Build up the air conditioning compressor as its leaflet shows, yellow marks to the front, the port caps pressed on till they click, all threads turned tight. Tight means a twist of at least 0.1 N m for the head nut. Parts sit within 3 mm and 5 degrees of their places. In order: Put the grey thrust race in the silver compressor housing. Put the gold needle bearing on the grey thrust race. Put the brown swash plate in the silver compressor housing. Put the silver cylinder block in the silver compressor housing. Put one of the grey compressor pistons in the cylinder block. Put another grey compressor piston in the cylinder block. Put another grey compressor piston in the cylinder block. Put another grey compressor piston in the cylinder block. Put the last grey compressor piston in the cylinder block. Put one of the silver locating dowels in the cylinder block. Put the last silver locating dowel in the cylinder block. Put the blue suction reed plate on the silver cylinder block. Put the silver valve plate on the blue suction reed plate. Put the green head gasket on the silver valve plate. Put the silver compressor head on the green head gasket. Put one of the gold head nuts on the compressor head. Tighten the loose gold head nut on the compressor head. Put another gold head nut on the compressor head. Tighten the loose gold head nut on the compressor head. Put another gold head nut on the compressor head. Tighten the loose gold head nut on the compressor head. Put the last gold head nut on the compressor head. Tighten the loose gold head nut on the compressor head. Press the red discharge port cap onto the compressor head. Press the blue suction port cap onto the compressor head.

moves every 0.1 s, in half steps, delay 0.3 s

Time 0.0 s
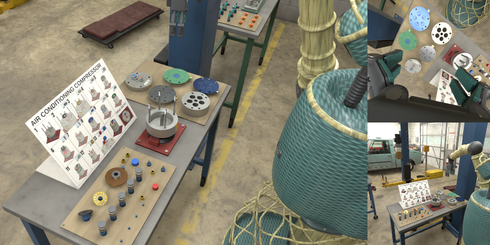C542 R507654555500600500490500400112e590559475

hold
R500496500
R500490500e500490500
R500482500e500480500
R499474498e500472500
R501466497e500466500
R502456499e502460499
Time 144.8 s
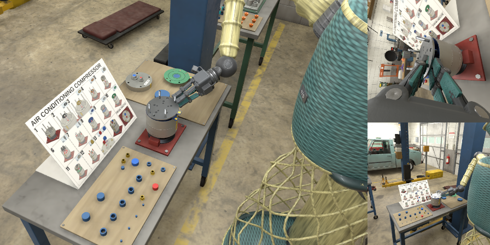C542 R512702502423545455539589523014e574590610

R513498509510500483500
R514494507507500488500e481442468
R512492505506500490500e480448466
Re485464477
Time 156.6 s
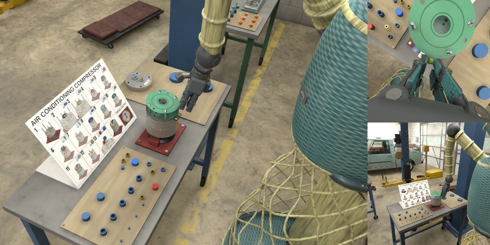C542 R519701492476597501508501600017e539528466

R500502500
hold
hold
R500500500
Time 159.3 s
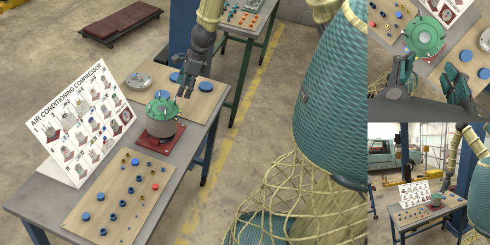C542 R515686505478598498495501600068e550513492

R464514574503474495500e518538657
R459522579503472495500e515550645
R457528584503470495500e509558624
R449536588505466495500e506568614
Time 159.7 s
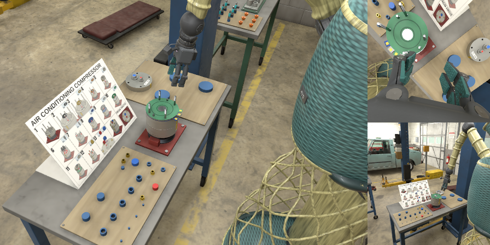C542 R508687520483598495476501597068e553515528

R444542592505462495500e507584618
R439546595507460494500
R435550596507460494500
R430554592507460494500e492604577
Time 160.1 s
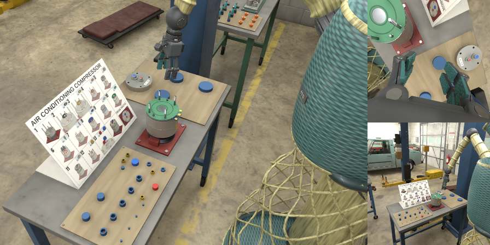C542 R497694539489599493453501588068e556528559

R426556586507458496500e481600553
R422556579508458498500e472596535
R424552570508462498500
R431546558508468500500
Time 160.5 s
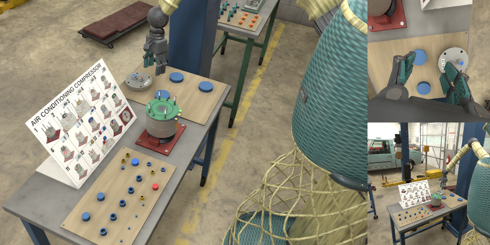C542 R480707563497600494425502566068e556557584

R441536543506474500500
R457522524504482501500
R474512509505488503500
hold
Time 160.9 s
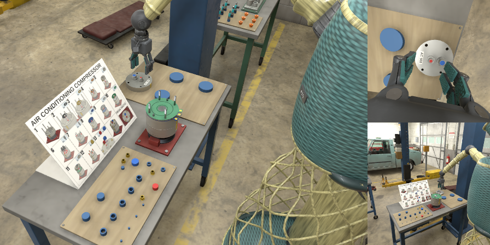C542 R467717576501600498412502547068e551571588

R496498495
hold
hold
hold
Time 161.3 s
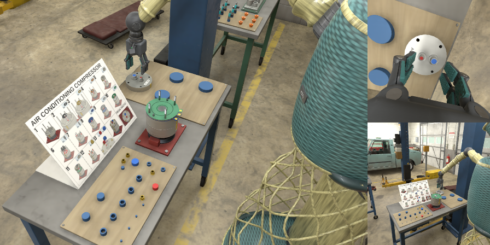C542 R462719579500600500409500540068e547577587

hold
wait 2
R501510496
R501524496500498500500
R501540498500496500500e486524493
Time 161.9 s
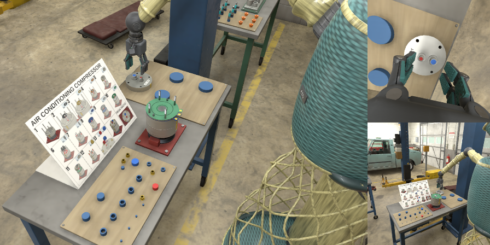C542 R462719578500600500409500540068e547577587

R503546497e481530493
R503540495500498500500e489526497
R501524498e494518500
R502510499e498506499
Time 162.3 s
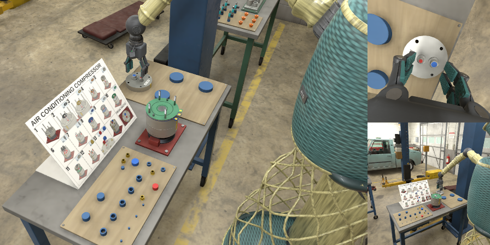C542 R462725578500600500408500539068e545580586

Re499498498
R499498498
hold
R499498498500500500460
